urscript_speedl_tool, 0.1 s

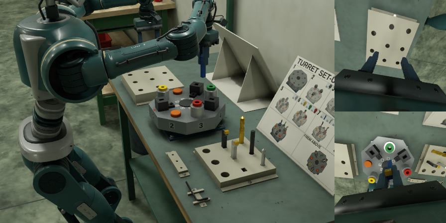R 108 555 1408, 0 100 0, 64 0 -77, 13. L -101 586 1692, 0 100 0, -95 0 -33, 61. Base. Camera 798, -2 47 88, 100 4 0

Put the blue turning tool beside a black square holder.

speedl(in_tool([0.120, -0.167, 0.098, 0.00, -0.03, -1.03]), a=5) # right
rq_move(255) # right
speedl(in_tool([0.000, 0.000, 0.000, 0.00, 0.00, 0.00]), a=5) # left
rq_move(114) # left
set_base([0.000, 0.000, 0.00])
